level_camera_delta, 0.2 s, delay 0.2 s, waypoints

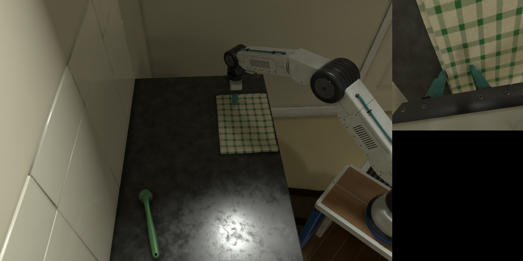R 138 1077 1071, 0 100 -2, 1 -2 -100, 56. Camera 1096, -2 77 63, 100 3 0

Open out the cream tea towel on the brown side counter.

R500502500
